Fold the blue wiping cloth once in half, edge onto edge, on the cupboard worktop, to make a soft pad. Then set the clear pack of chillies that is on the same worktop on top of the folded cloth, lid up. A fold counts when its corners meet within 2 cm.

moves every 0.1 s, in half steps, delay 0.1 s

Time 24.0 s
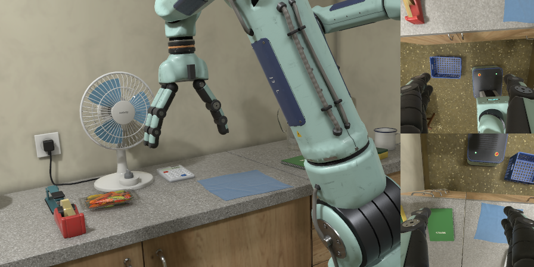C511 R588554588500600500412500453152t500408677i515590678m485590678e642482517 L492543492500600500588500547152t500592677i515409678m485409678e524471409

hold
R496502502500506500500t500504500i500497500m500497500 L501502508500506500500t500496500i500504500m500504500
R488504504502516501500t500507500i500493500m500493500 L504506522502516501500t500493500i500508500m500508500
R478510507500526503500t500510500i500490500m500490500 L508514545500526503500t500490500i500510500m500510500
R470514511500532503500t500510500i500490500m500490500 L513518565500532503500t500490500i500510500m500510500
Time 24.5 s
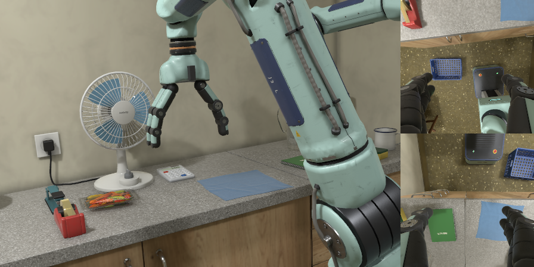C511 R586555588499600500407499463145t500416677i515583679m485583679e640483517 L492545497499600500593501538145t500585677i515417678m485418678e523472413

R464518516500536503500t500509500i500490500m500490500 L514524581500536503500t500491500i500510500m500510500
R460520516502536504500t500507499i500490499m500490499 L515526586502538504500t500493500i500510500m500510500
R458522514502536504500t500506499i500490499m500490499 L516528585502536504500t500494500i500511500m500511500
R459522513502536504500t500506500i500490500m500490500 L516526585502536504500t500494500i500511500m500511500
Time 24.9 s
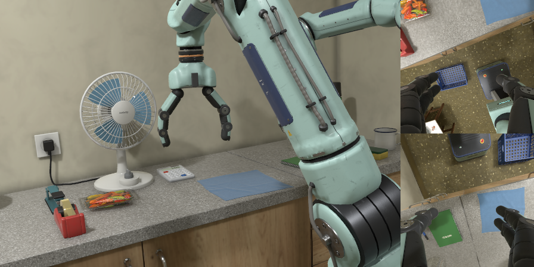C511 R578559592497600501401498489121t500426677i515569678m485569678e633487520 L496550514497600501599503512122t500574677i515430678m485430678e520475428

R460522516502536504500t500507500i500490500m500490500 L513528585502536504500t500493500i500511500m500511500
R461524517502536504500t500508500i500489500m500489500 L512530587503538502500t500493500i500511500m500511500
R464526516502538504500t500508500i500488500m500488500 L515530586505538503500t500492500i500511500m500511500
R463526518502538504500t500508500i500488500m500488500 L513530585504536505500t500492500i500511500m500511500
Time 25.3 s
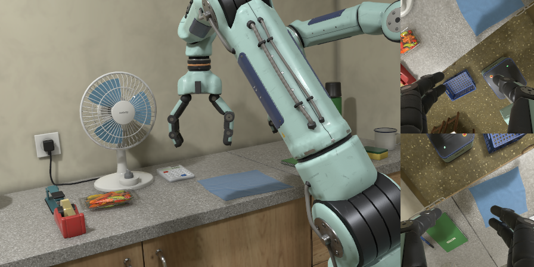C511 R569564595496600504401495516099t500435677i515557678m485557678e626491522 L499556533496600503599505484100t500566677i515444678m485444678e518480444

R464528516502536504500t500508500i500488500m500488500 L514532584502536504500t500491500i500512500m500512500
R464530516502536504500t500509500i500489500m500489500 L513534585503536502500t500491500i500512500m500512500
R467530516502536504500t500509500i500489500m500489500 L512534584503536502500t500491500i500511500m500511500
R468530517502536504500t500509500i500495500m500495500 L510534583502536504500t500491500i500505500m500505500
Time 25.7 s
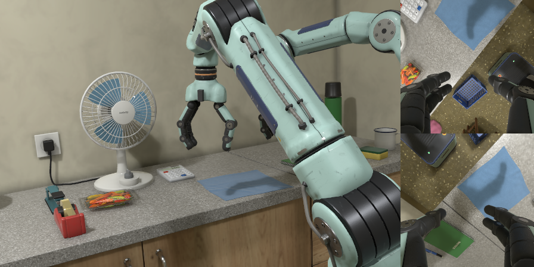C511 R562571599495600506410493542075t500445677i515543678m485543678e620497524 L502563551495600505591507458075t500555677i515457678m485457678e518489460

R470534515502536504500t500509500i500495500m500495500 L511538581504538505500t500491500i500504500m500504500
R470536518502536504500t500510500 L511542581504538505500t500490500
R474536516502536504500t500501500i500499500m500499500 L509542580503536502500t500499500i500501500m500501500
R477538518502536504500t500506499i500494499m500494499 L509546580503536502500t500494499i500506499m500506499
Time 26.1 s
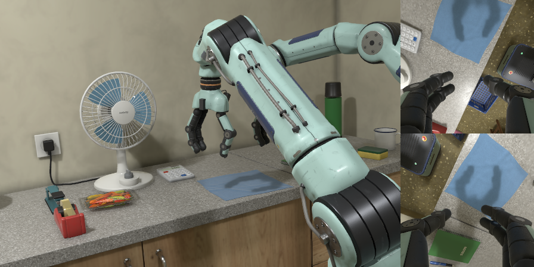C511 R556578603494599509425490565061t500455677i515539678m485539678e613503526 L504572569494600508575509435062t500545677i515461678m485461678e520501475

R478540517502536504500t500502500i500499500m500499500 L507550576504536505500t500498500i500501500m500501500
R480540518502536504500t500505500 L504554574504536505500t500495500
R484540516502536504500t500505500i500498500m500498500 L501556567502538504500t500493499i500503499m500503499
R490540515502536504500t500502500i500501500m500501500 L497560557502538504500t500497500i500499500m500499500
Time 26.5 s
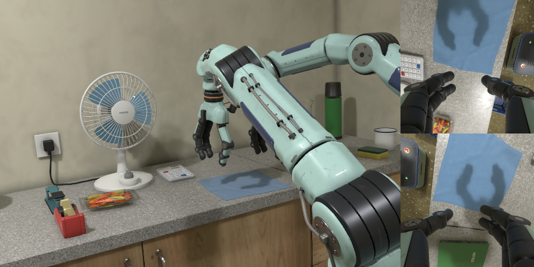C511 R552587606495599511445488583055t500459676i515537678m485537678e608509528 L506583584494599510555511417055t500541677i515463678m485463678e524517489

R492532511502534504500t500501500 L496554541503532502500
R495522507502528504500i500502500m500502500 L495540524503526502500
R496512502500516503500 L496522512503518502500t500501500
R499504502500506500500
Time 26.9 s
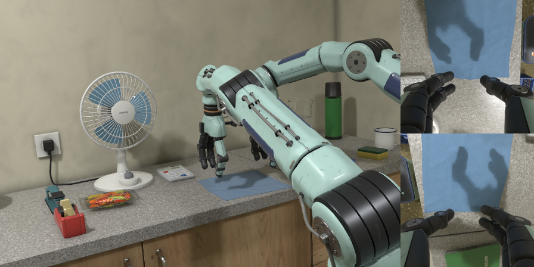C511 R550592608495599513463486592055t500460676i515538678m485538678e606511528 L505592590495599512537513408055t500539677i515462678m485462678e525526494

R502500501
hold
hold
hold
R498514499 L500514500
